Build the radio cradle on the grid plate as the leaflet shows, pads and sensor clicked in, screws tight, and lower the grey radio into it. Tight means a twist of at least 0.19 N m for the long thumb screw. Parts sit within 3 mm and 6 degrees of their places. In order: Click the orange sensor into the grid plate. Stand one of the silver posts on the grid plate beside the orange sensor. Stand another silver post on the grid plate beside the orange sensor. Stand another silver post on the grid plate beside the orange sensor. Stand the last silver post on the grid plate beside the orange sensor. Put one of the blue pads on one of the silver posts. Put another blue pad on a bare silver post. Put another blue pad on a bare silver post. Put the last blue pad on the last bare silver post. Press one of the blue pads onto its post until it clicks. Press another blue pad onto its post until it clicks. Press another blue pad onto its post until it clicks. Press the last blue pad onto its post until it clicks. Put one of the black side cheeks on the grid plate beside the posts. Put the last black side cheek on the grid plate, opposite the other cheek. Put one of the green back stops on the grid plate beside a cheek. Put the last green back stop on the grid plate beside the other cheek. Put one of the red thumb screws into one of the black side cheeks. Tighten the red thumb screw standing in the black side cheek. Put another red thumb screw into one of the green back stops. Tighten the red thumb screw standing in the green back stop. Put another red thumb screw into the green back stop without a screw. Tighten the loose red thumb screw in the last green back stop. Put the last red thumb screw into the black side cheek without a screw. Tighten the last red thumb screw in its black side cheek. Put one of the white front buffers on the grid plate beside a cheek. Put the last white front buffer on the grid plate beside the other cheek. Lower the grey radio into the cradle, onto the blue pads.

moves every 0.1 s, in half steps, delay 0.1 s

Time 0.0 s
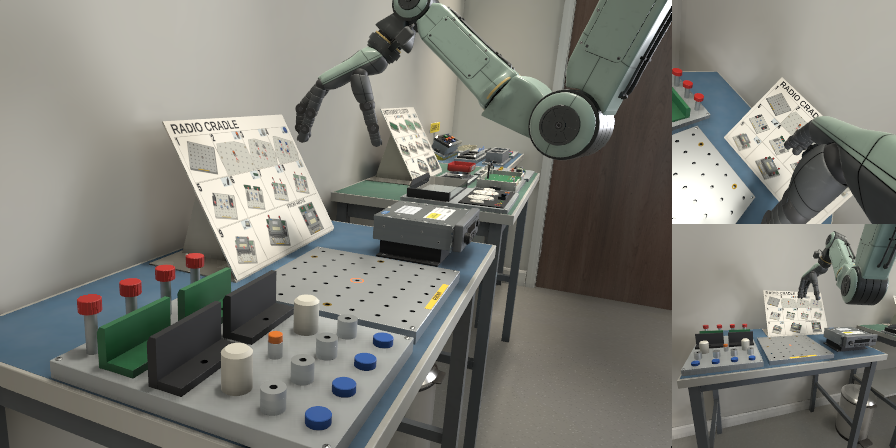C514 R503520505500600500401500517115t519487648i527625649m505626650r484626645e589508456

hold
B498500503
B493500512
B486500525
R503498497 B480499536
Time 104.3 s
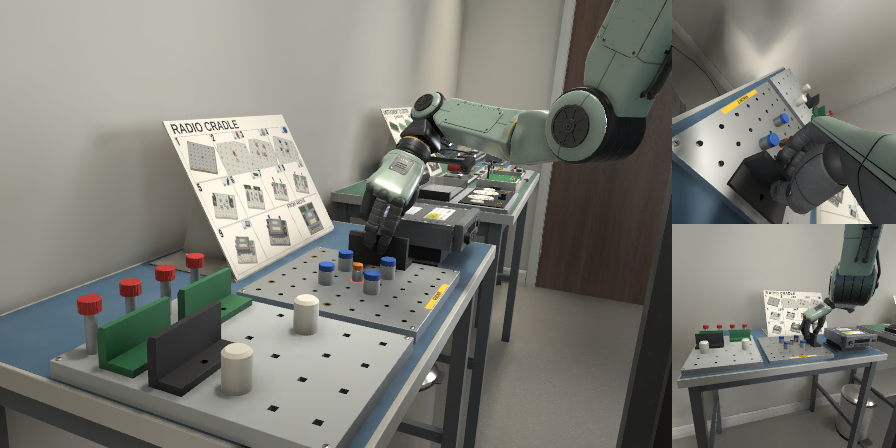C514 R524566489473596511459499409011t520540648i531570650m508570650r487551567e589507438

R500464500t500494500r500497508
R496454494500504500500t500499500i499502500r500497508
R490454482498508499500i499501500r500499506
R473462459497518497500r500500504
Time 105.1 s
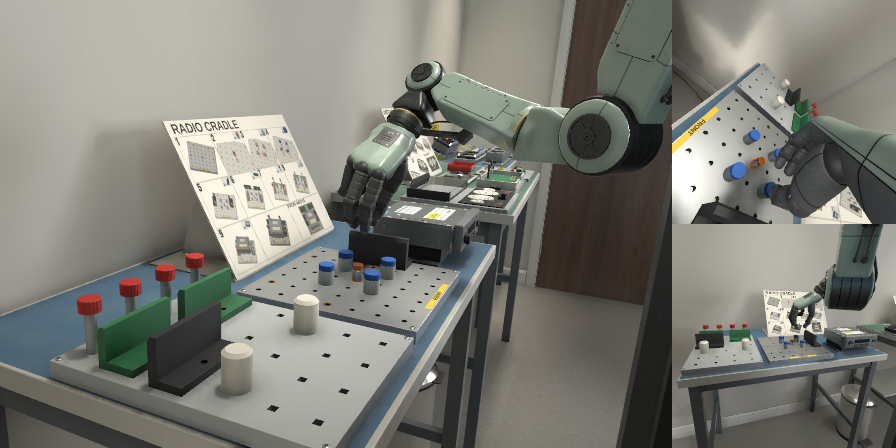C514 R515553475481597513440499420023t520535648i530577650m508578650r487548579e591510427

R433492397490546493500
R434494400489546495500
R436496405488544497500
R437498406490544498500
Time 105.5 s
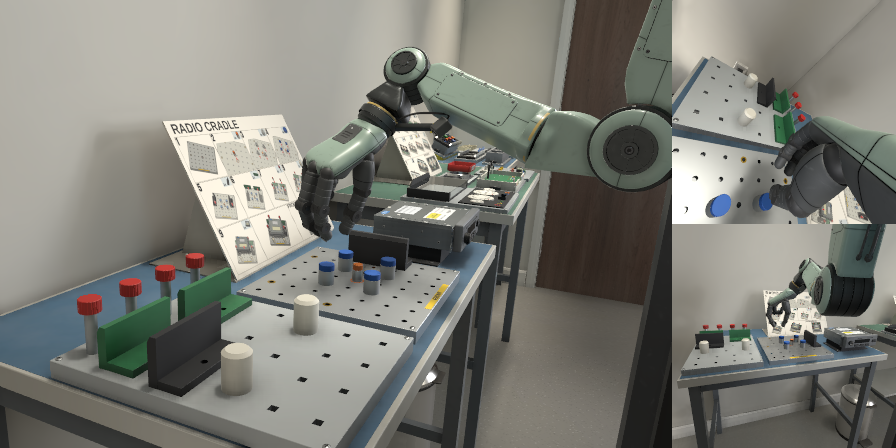C514 R500551453493599511415500447023t520535648i530577650m508578650r487548580e594512416

R439498407490544498500
R440498409487542499500
R442500410487540501500
R441502412488540501500
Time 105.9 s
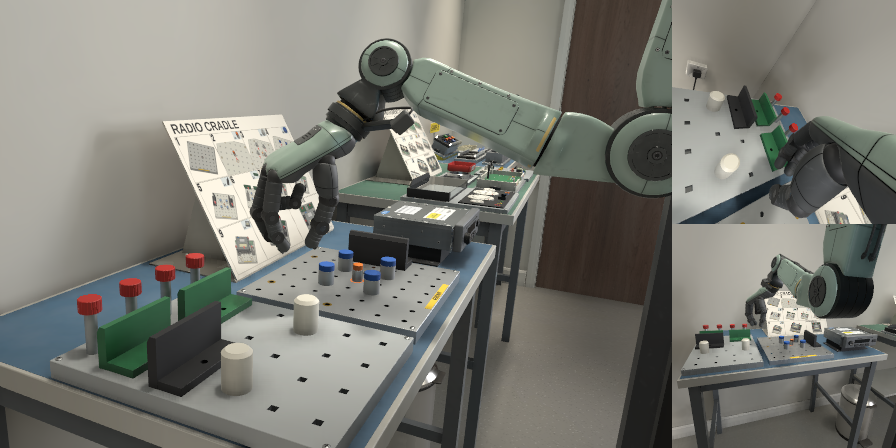C514 R487550432500600504403501477023t520535648i530577650m508578650r487548580e594513412

R442502414488540501500
R443502413488540501500
R444502411488540503500
R445502413489540504500
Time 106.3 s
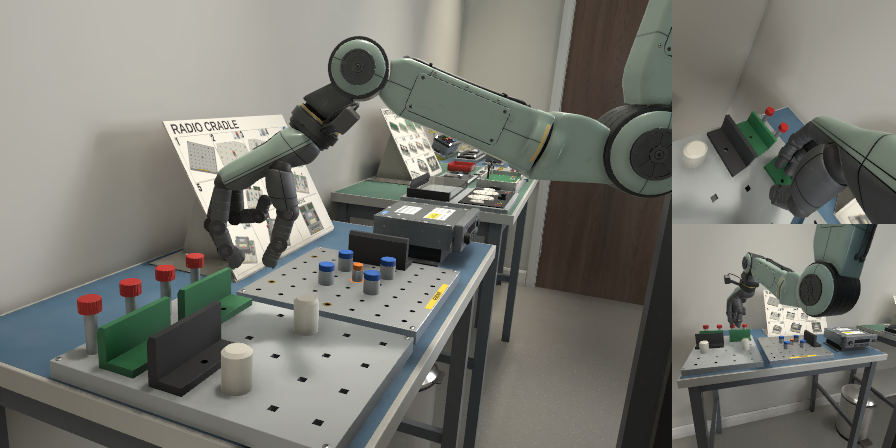C514 R475551412500600496400501508023t520535648i530577650m508578650r487548580e589512409

R449504420489538504500
R457508430489532504500
R471516454494522504500
R485518476497512503500
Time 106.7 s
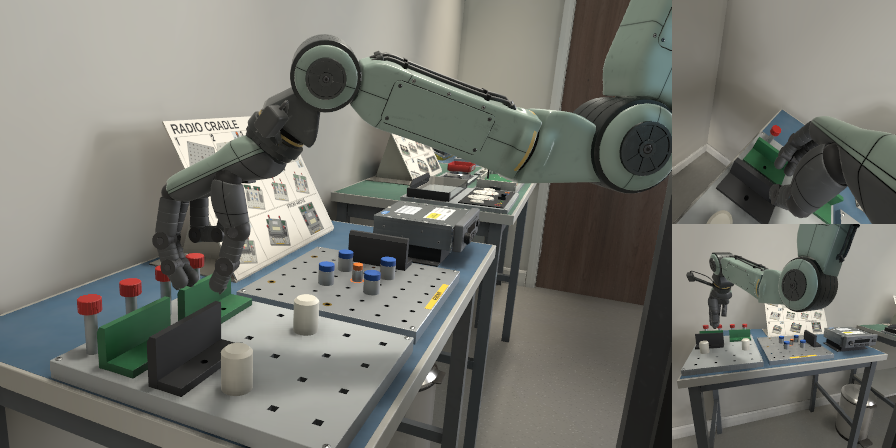C514 R464552394496599488407500536023t520535648i530577650m508578650r487548580e580510405

R493512490
R499502497
R500498500500500500500
hold
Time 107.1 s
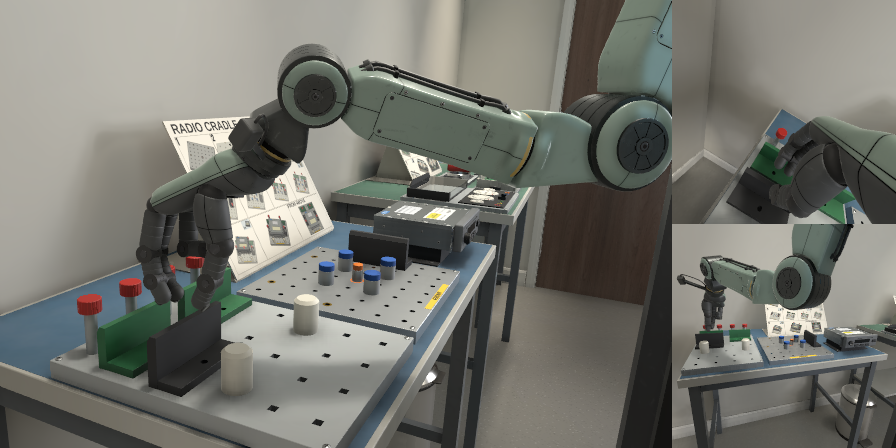C514 R461554391494599487409500541023t520535648i530577650m508578650r487548580e578510404

R500508500
R502528501
R502546501
R502548501
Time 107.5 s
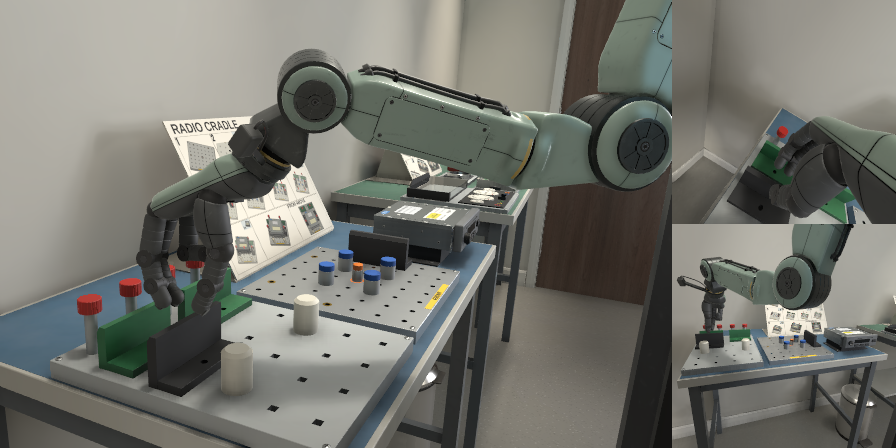C514 R461557391495599487409500541023t520535648i530577650m508578650r487548580e578510404

R500538500t500502500i500499500m500496499
R500518500t500504500i500496500m500494499
R500504500500502500500
Rt500504500i500496500m500495500
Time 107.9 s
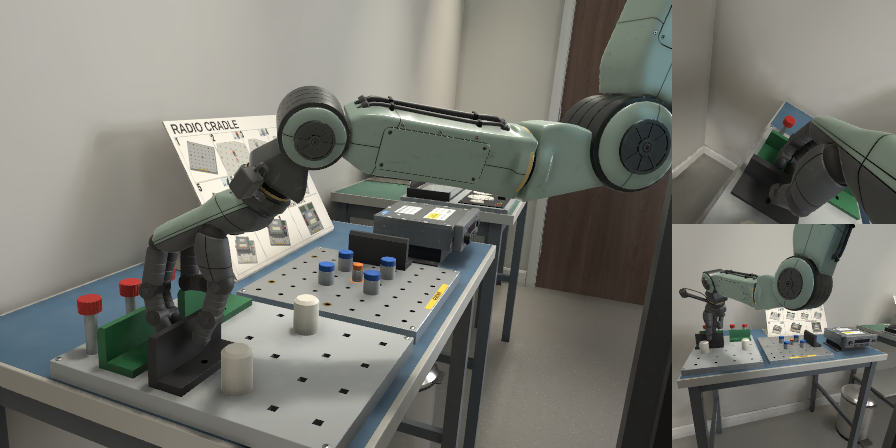C514 R461565391495599487409500541019t520537648i531576650m508574650r487548580e579510404

R500500500500500500500t500503500i500496500m500496500
Rt500503500i500496500m500496500
Rt500504500i500496500m499500500
Rt500499500i500496500m500501500
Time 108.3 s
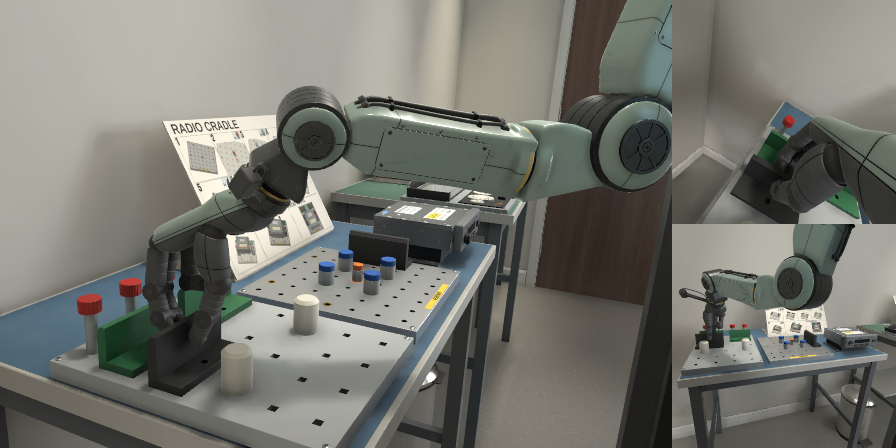C514 R461565391495599487409500541010t520541649i531570650m509570650r487548580e579510404

Rt500502500i500499500m500498500
Rt501512497i499495498m500493498r500500498
Rt502521492i498492496m499490495r500500496
Rt502526490i498489495m499488494
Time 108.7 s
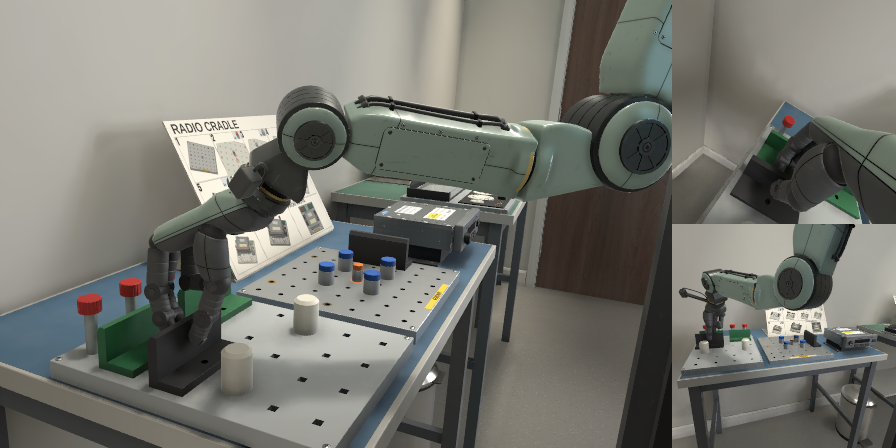C514 R461565391495599487409500541008t520541649i531569650m508569650r487548579e579510404

Rt502524491r500500496
Ri498488496r500500497
Rr500500497
Rt502524491r500501497
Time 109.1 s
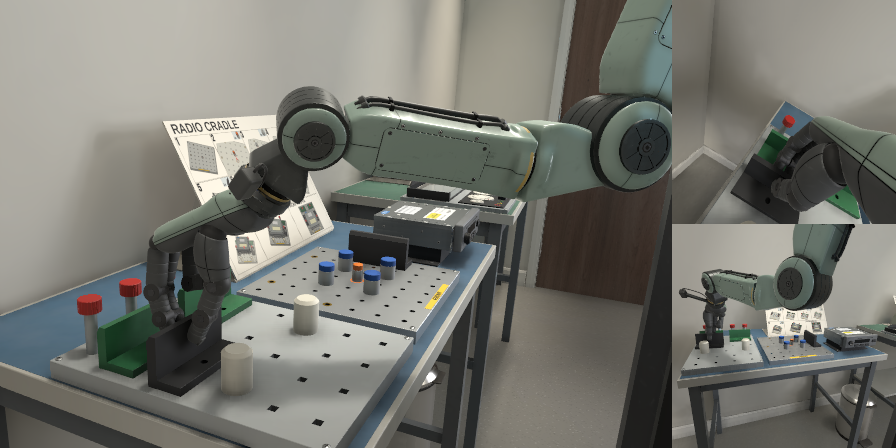C514 R462565391495599487409500541006t520543648i531568649m508568649r487548574e579510404

hold
Rr500501497
R500494500
R500478500r500501497
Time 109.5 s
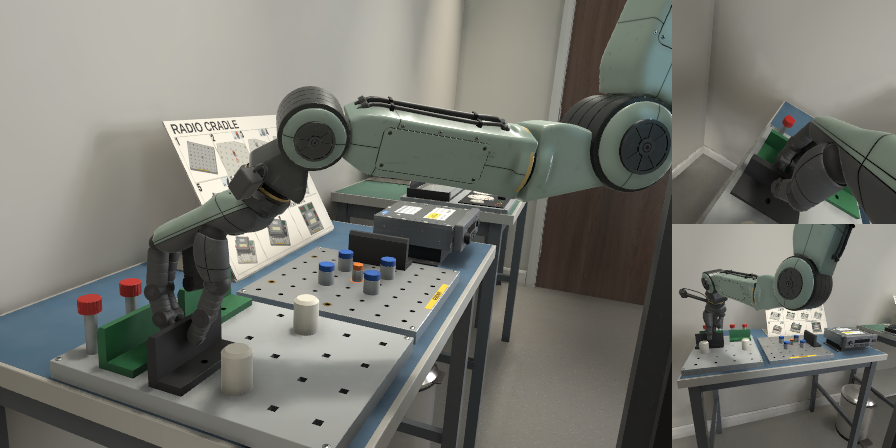C514 R461565391495599487409500541006t520543648i530568650m508568650r487550570e579510404

R503460503500502500500
R511446514500510500500
R523442528500522500500r500502499
R541446549500542500500
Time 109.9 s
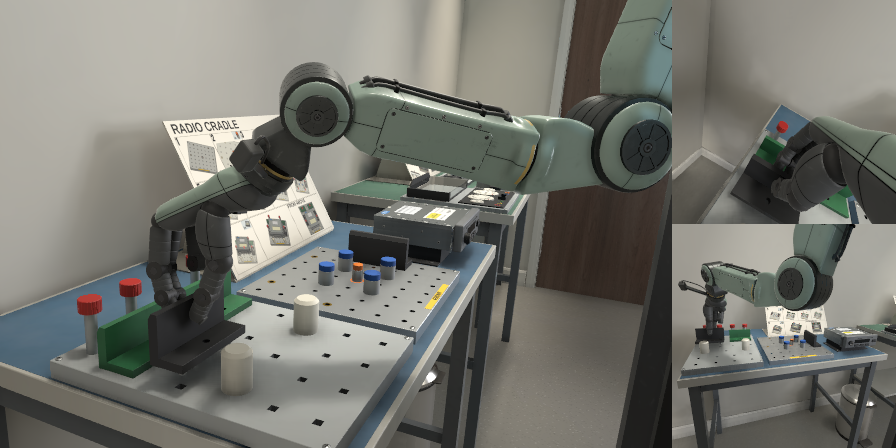C514 R463556393493599488411500547006t520543648i530568650m508568650r487550568e580510404

R556454569501558498500
R563468579501566498500
R568480583501570498500
R568490583501572498500
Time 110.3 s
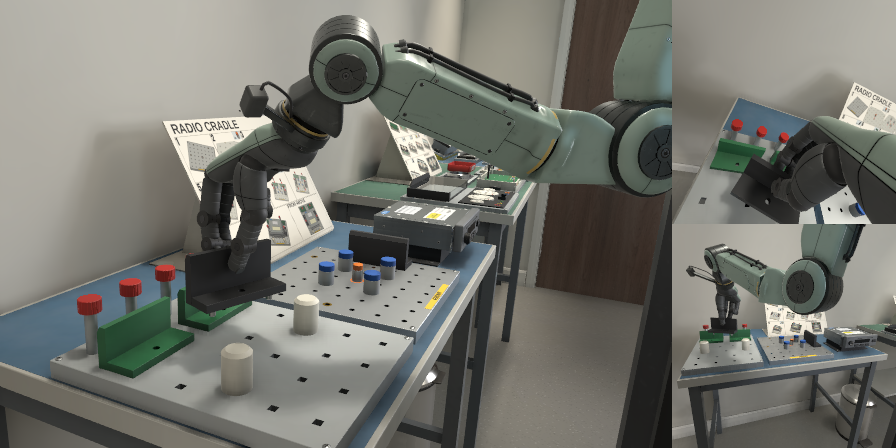C514 R473547406489599490435500576006t520543648i530568650m508568650r487552567e585511405

R567496585501572498500
R565502584502570496500
R566508583502570496500
R566518583501572498500
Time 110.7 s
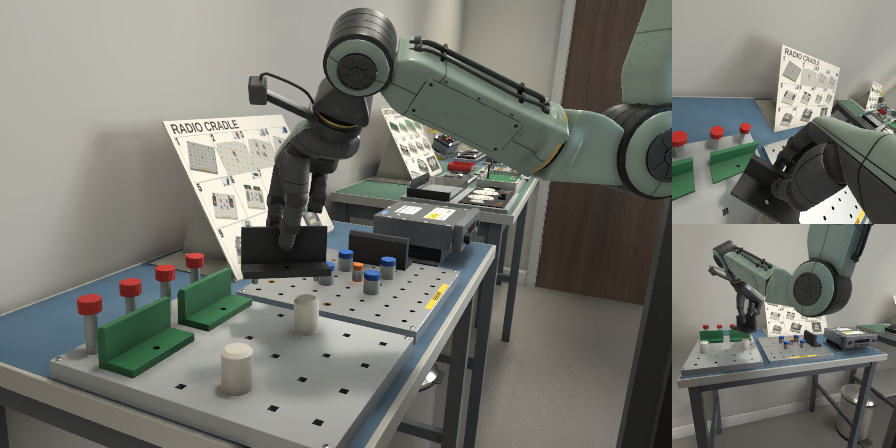C514 R488546425486599496482501598006t520543648i530568650m508568650r487552567e588512406

R562528581501568498500
R553540568502556496500
R540550551502542496500
R523550528503524497500
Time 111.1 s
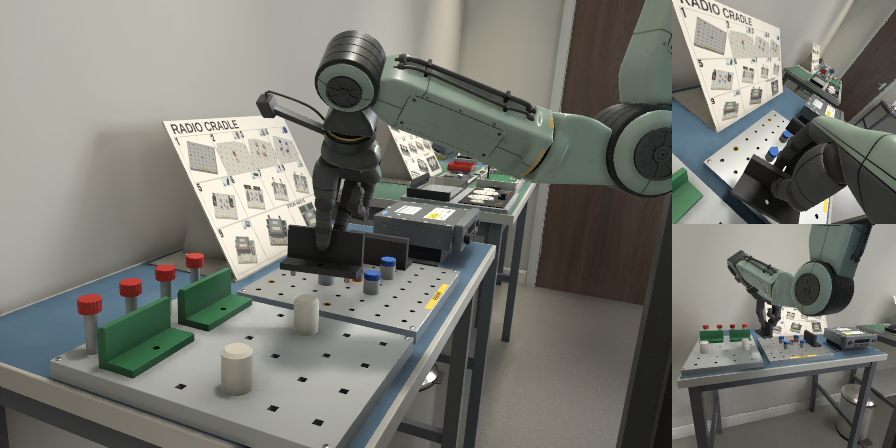C514 R501552442486599503530501595006t520543648i530568650m508568650r487552567e588512408

R508540510503510499500
R504522502
hold
hold
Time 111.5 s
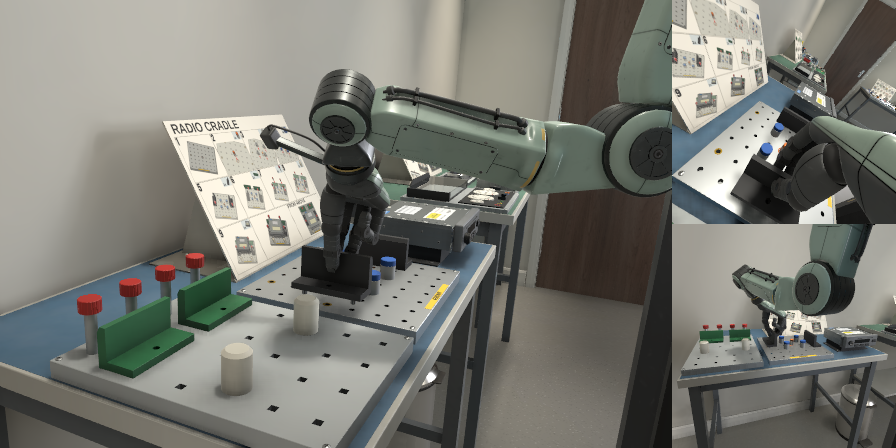C514 R504561446487599506541500591006t520543648i530568650m508568650r487552567e588512409

hold
R500502500
R497506501501500498500
R497508501503500499500
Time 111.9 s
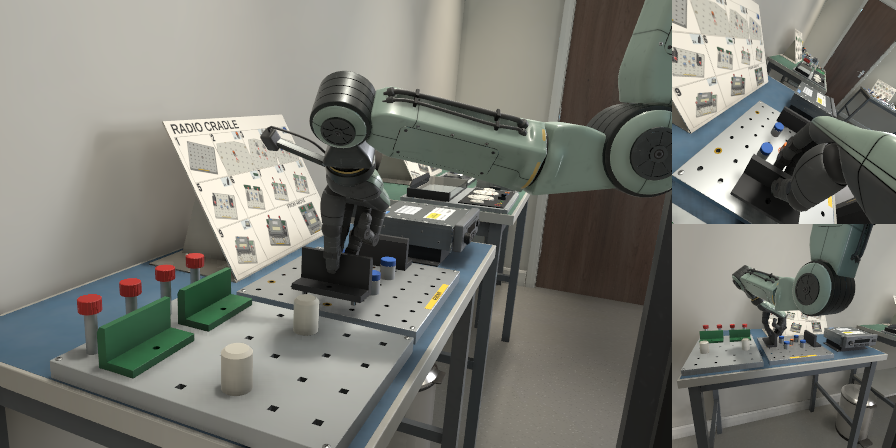C514 R504562446488599506541500591006t520543648i530568650m508568650r487552567e587512409

R498508499
R501508498
R500506500
R500506500
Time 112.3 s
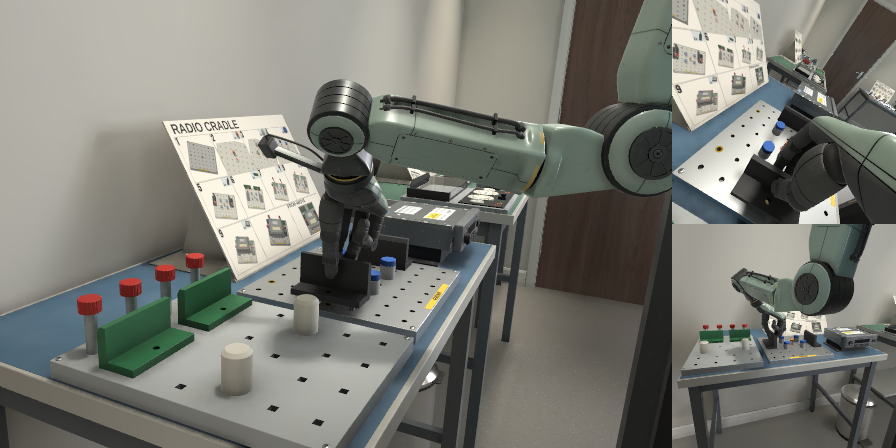C514 R503563446488599507541499591006t520543648i530568650m508568650r487552567e587512409

R500508500
R500508500
R502508501
R502506501
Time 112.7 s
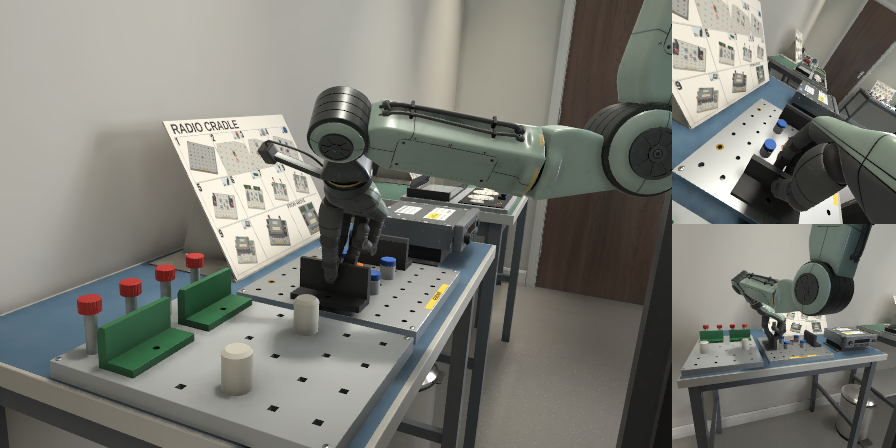C514 R503565446488599507541499591006t520543648i530568650m508568650r487552567e587512409

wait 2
R500502500t501514496i499494498m499493497
Rt500501500i500499500m500499500
Rt500499500i500501500m500501500
hold
Rt500500499i500501500m500501500
Rt500500499i500501500m500501500
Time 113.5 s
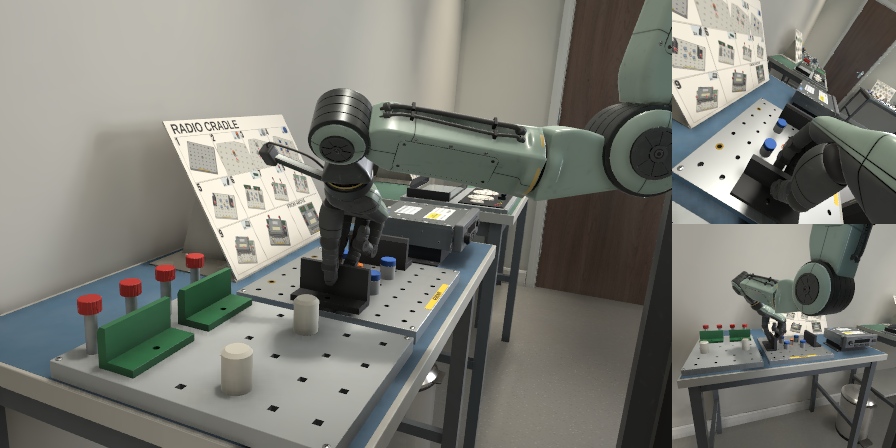C514 R504566446488599507541499591010t520541649i531570650m508570650r487552567e588512409

R500498500t500496500i500505500m500505500
R500480500t500493500i500507500m500507500r500498505
R500460500t500495500r500496508
R500452500t500498500r500497508
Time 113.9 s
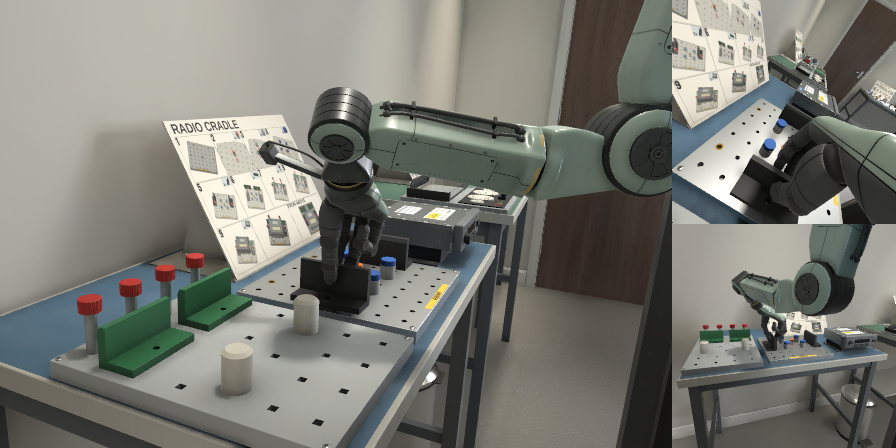C514 R504563446488599507541499591021t520536648i531576650m508576650r487551570e588512409

R500452500498502499500r500499506
R500470500r500500504
R500490500500500500500r500500503
R500500500
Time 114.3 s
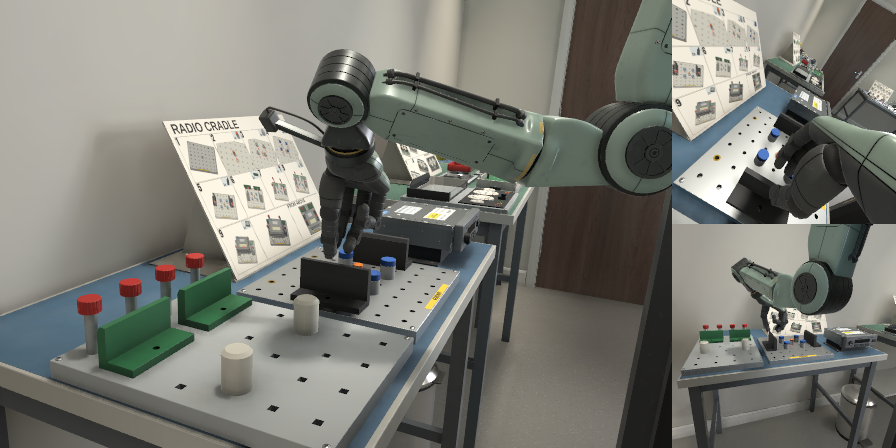C514 R504555446488599506542500591024t520535648i531577650m508577650r487548578e586512409

Rr500500501
hold
Rt500496502i500506502m499497498
Rt499483503i497521503m498484485
Rt500469502i494535501m498478465
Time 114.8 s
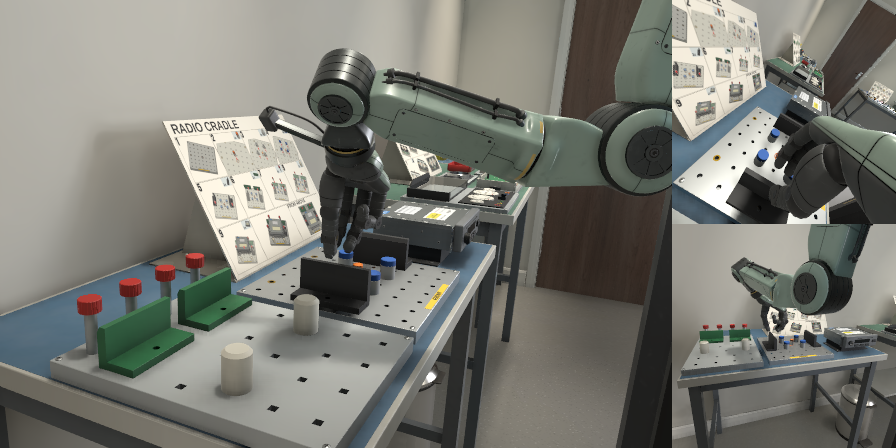C514 R504555446488599506542499591025t520534649i531579651m508576649r487548579e587512409

Rt501464499i491534498m500481452
Rt500470496i493526495m501492463
Rt500483496i495512496m501498482
Rm501499493
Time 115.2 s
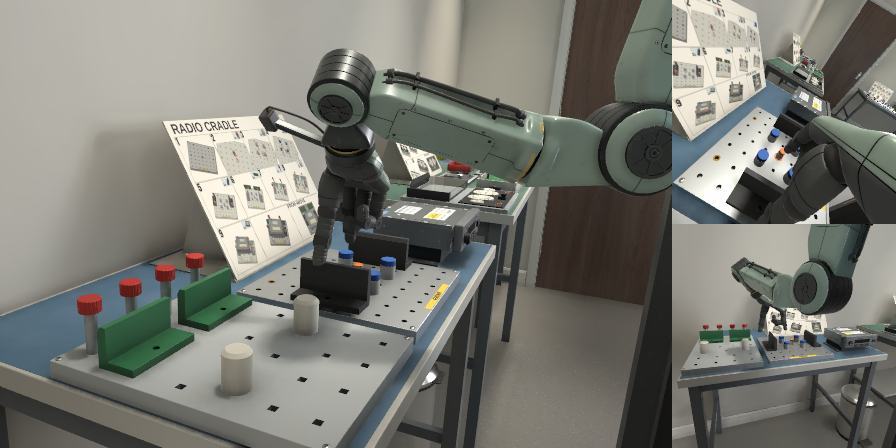C514 R504555446488599506542499591073t520495650i522621650m507552599r487548579e587512409

Rm500501495
hold
R496498498500492500500m500501498
R488492497500478500500
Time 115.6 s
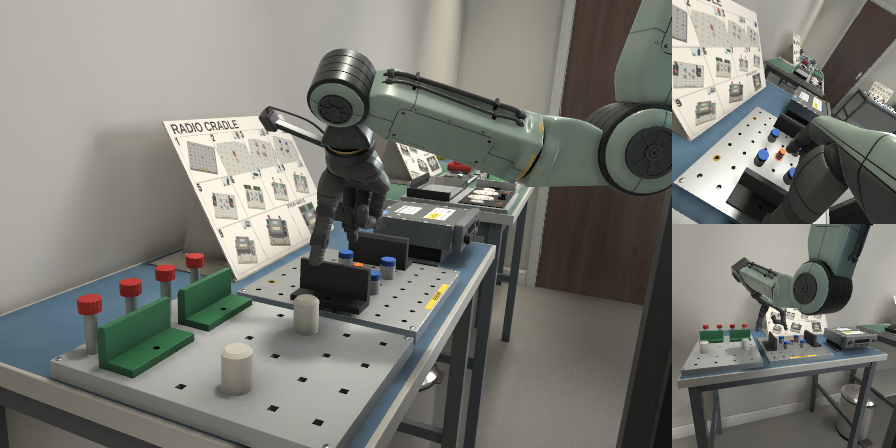C514 R504555446488599506542499591080t519487647i520620650m507553590r487548579e587512409

R481490494498462499500
R474490490499446497500
R467494490501436498500
R464496488501430498500
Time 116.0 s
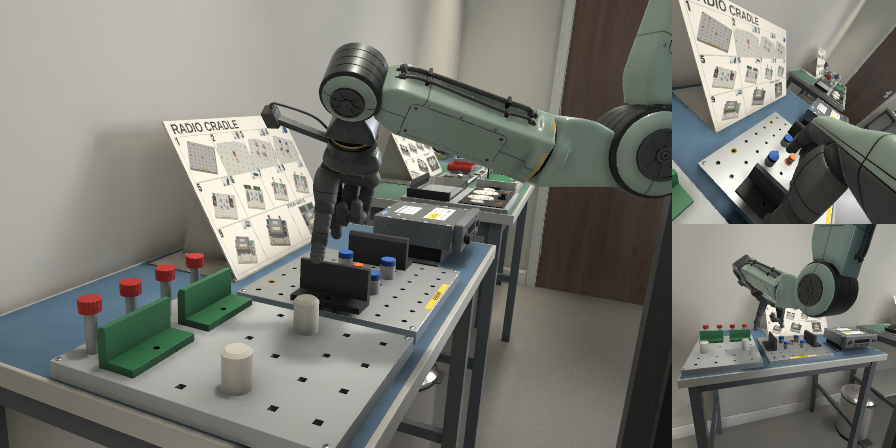C514 R499553444488599502515500599080t519487647i520620650m508553590r487548579e590512409

R462496487499426497500
R462496487501426498500
R464496488500428500500
R466498487500432500500
